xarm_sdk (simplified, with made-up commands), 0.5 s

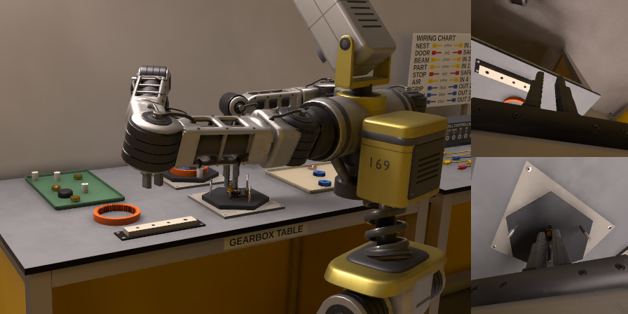R 443 -46 917, -1 0 -100, 86 51 0, 11. L 319 330 1021, 0 0 -100, 4 100 0, 20. Base. Camera -666 1165 1409, 65 -72 -25, -73 -68 4
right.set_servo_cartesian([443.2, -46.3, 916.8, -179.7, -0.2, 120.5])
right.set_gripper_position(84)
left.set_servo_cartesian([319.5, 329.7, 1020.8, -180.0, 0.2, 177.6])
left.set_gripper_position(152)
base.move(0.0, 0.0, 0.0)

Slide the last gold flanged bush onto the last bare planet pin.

right.set_servo_cartesian([442.4, -45.9, 914.6, -179.8, -0.1, 124.6])
right.set_gripper_position(0)
left.set_servo_cartesian([319.6, 329.6, 1020.8, -180.0, 0.2, 177.5])
base.move(-0.2, 0.0, 0.0)
